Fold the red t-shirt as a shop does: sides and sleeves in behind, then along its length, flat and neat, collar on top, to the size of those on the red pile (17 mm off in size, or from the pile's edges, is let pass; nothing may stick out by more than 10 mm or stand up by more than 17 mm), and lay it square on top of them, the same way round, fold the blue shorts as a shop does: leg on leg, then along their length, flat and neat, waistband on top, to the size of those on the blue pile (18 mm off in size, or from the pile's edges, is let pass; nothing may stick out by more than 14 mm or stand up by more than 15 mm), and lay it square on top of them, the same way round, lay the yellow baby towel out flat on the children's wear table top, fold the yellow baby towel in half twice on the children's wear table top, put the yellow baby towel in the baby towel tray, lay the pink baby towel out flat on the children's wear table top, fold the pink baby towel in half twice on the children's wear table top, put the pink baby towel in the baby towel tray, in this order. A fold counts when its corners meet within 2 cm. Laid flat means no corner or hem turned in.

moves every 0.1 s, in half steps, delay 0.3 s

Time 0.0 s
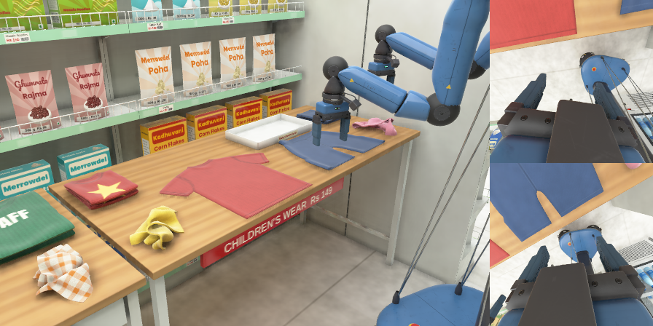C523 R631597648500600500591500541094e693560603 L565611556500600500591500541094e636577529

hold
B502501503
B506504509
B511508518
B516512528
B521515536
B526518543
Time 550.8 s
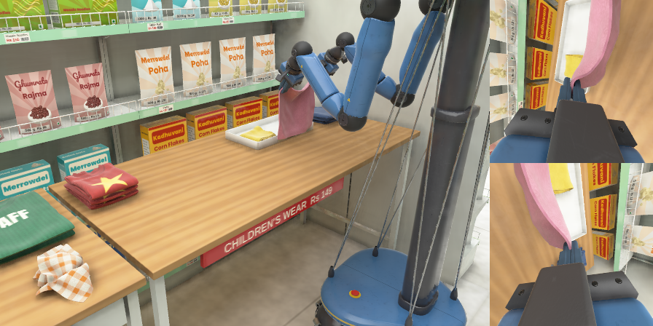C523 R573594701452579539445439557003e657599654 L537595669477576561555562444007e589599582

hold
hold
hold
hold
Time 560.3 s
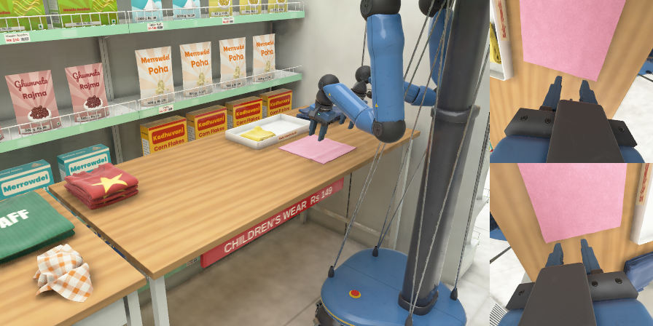C523 R605635671480597512432477570037e690599642 L567634635490597523568524430037e606598553

R478496520497500497500 L478496522494498498500
R481496519 L483496520494498498500
R488498511 L490498511
hold
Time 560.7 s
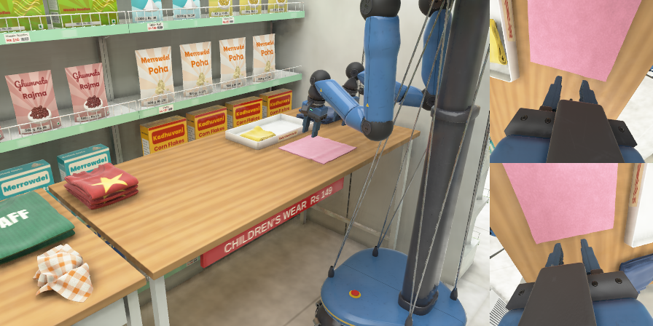C523 R600634677483598509431482570037e680600645 L561633640491598518568519429039e601600563

hold
hold
hold
hold
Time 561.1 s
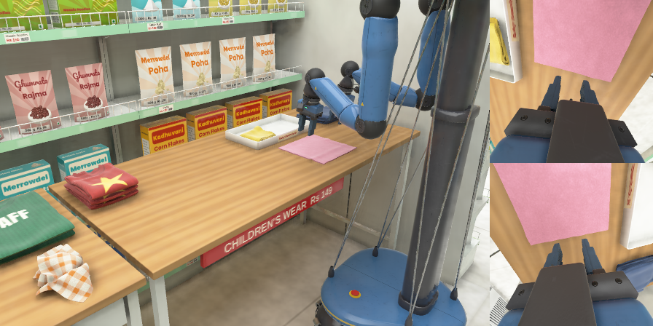C523 R598634679484598509431483571041e678600645 L559633642492598516569517430040e600600566

hold
R495502509499500497500 L494502506498500499500
R489504513497500495500 L487504513
R485506518497500495500 L484506518497500497500
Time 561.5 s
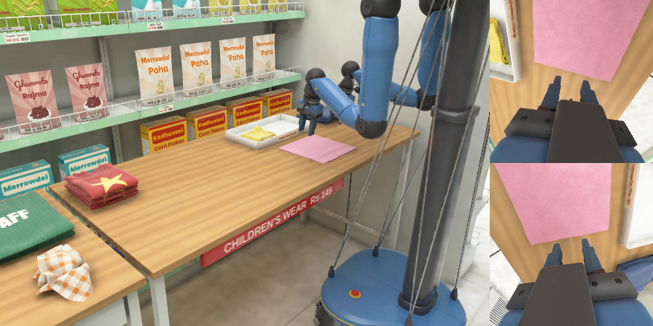C523 R598634679484598509431482571041e678600645 L559633642492598516569517430040e600600566

R484508522497500497500 L483510520495500496500
R483512524497502495500 L480510521495500496500
R482512523496502494500 L478510522495500496500
R479514525496500494500 L475512523492500497500
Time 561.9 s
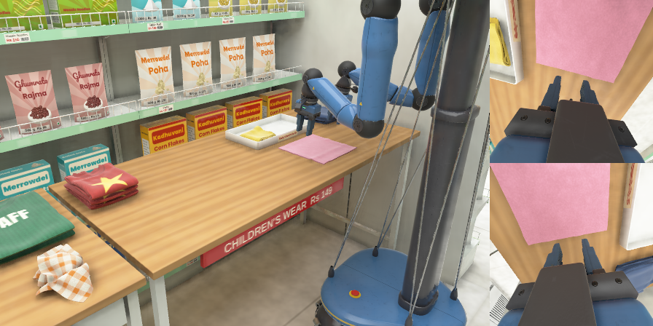C523 R595635683487599507431486571041e673600648 L556635646493599513569514429040e597600571

R479516525496500492500 L475514525492500497500
R477516524496500492500 L476516528493500496500
R477518526496500494500 L476518528493500496500
R477520526497500495500 L477520526495500496500
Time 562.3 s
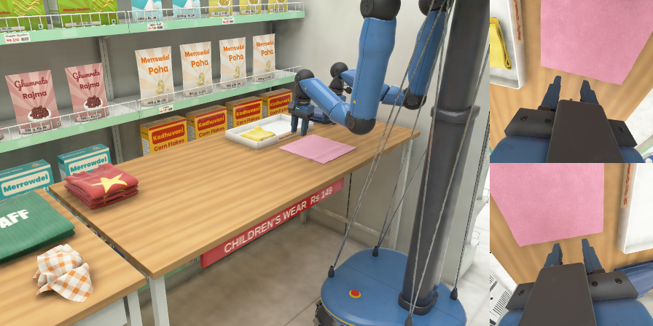C523 R591638688491600504431491572041e664600652 L551637650496600509569509429040e592600580

R477520526497500495500 L477522524495500496500
R479520525497500495500 L478522522494502498500
R479520525497502495500 L478522522494502498500
R480522523497502495500 L480522523497500497500
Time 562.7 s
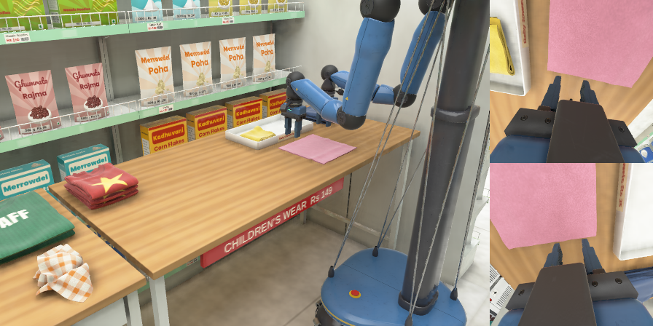C523 R586643693497600501430497572041e656598656 L546642656499600504570503428040e587598588

R482522521497500497500 L482520521497500497500
R485520520497500497500 L484520518496500499500
R486518516497500497500 L486518516496500499500
R487514513499500497500 L487516515496500499500
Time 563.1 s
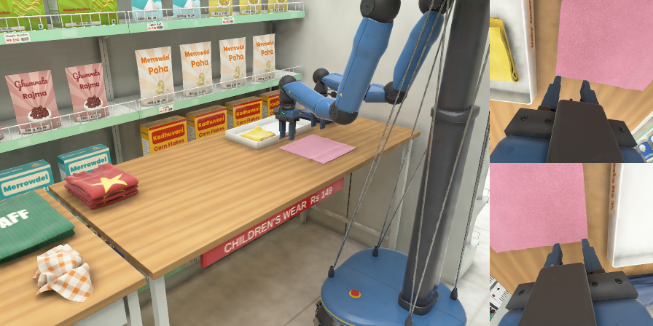C523 R581648699501600498431502572041e649596661 L541647661502600500569498428040e582595595

R488512511499500497500 L490514511
R494508506 L494508506
L499502502500500500500
hold
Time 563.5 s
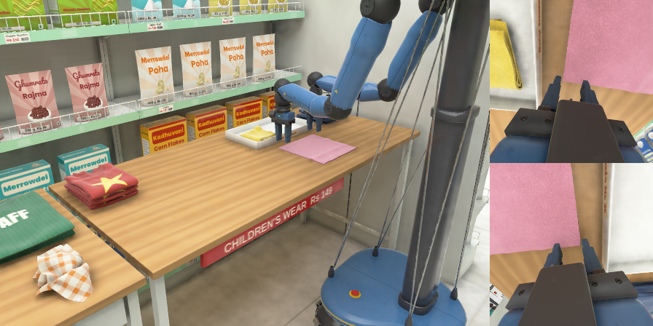C523 R578652702503600496431505572041e645594664 L538651665503600497569495428040e579593600

hold
hold
hold
R500504500 L500504500
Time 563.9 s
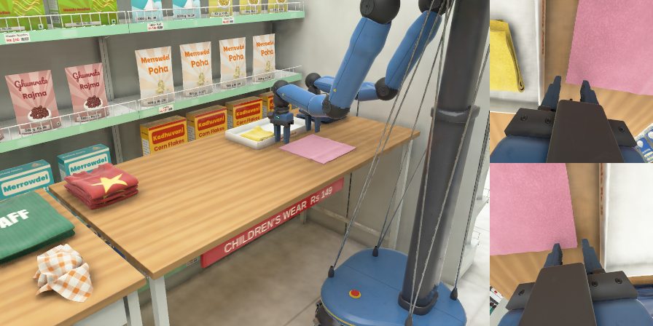C523 R577652703504600496431506572041e644594664 L538652666503600497569495428040e579593600

R502508501500502500500 L501508498
R504512499500504500500 L503510499500498500500
R503514499 L503514499
R503518499500502500500 L503518499
